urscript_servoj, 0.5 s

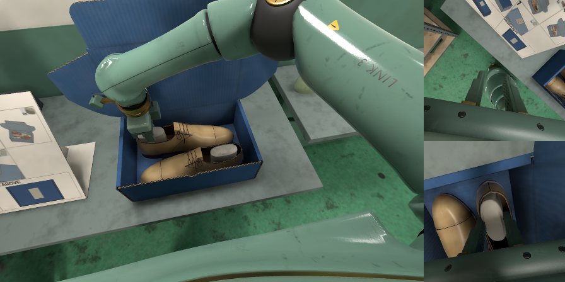R joints 102 -11 -119 71 121 -75 10, 465 92 104, 10 0 -99, 99 0 10, 30. L joints 58 131 -37 131 150 -98 -109, 235 456 357, 17 1 -99, 49 -87 8, 30. Torso joints 378. Base. Head -12 57. Camera 121 -14 551, 53 -11 -84, -20 -98 0
servoj([1.7740, -0.1901, -2.0710, 1.2398, 2.1181, -1.3003, 0.1787]) # right
rq_move(186) # right
servoj([1.0193, 2.2911, -0.6435, 2.2948, 2.6189, -1.7063, -1.9015]) # left
rq_move(185) # left
set_torso([0.378])
set_base([0.000, 0.000, 0.0000])
set_head([-0.2023, 0.9997])

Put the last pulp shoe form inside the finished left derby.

servoj([1.7602, -0.1956, -2.0760, 1.2319, 2.1042, -1.2918, 0.1790]) # right
rq_move(195) # right
set_head([-0.2046, 0.9982])
